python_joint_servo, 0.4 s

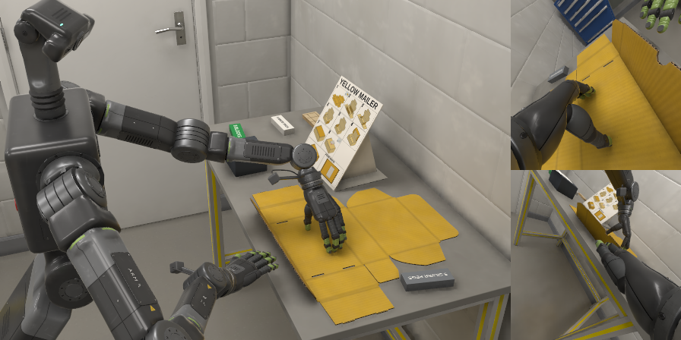R joints 31 60 -76 123 -3 -30 58, 353 -126 806, 24 21 -95, 73 60 32, 29, tips 56 104 74, 27 143 97, 4 153 102, -17 145 97, -40 123 85. L joints 63 -3 -40 24 70 -66 -72, 601 -2 816, 1 -2 -100, -18 98 -2, 96, tips 15 8 123, 21 -106 124, 4 -106 125, -13 -107 122, -28 -104 102. Torso joints 328. Base. Camera 80 -1186 1802, 24 82 -51, 95 -30 -3
right.servo_j([0.544, 1.044, -1.327, 2.147, -0.045, -0.530, 1.018])
right.gripper.move(0.029)
right.move_thumb(0.056, 0.104, 0.074)
right.move_index(0.027, 0.143, 0.097)
right.move_middle(0.004, 0.153, 0.102)
right.move_ring(-0.017, 0.145, 0.097)
right.move_little(-0.040, 0.123, 0.085)
left.servo_j([1.102, -0.057, -0.700, 0.414, 1.227, -1.144, -1.265])
left.gripper.move(0.096)
left.move_thumb(0.015, 0.008, 0.123)
left.move_index(0.021, -0.106, 0.124)
left.move_middle(0.004, -0.106, 0.125)
left.move_ring(-0.013, -0.107, 0.122)
left.move_little(-0.028, -0.104, 0.102)
torso.move(0.328)
base.move(0.000, 0.000, 0.000)

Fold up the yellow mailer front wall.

right.servo_j([0.553, 0.923, -1.312, 2.092, -0.051, -0.624, 1.015])
right.gripper.move(0.030)
right.move_thumb(0.056, 0.104, 0.075)
right.move_middle(0.005, 0.153, 0.102)
right.move_ring(-0.018, 0.144, 0.098)
left.servo_j([1.113, -0.077, -0.716, 0.359, 1.210, -1.146, -1.272])
left.gripper.move(0.084)
left.move_thumb(0.015, 0.007, 0.123)
left.move_middle(0.006, -0.099, 0.128)
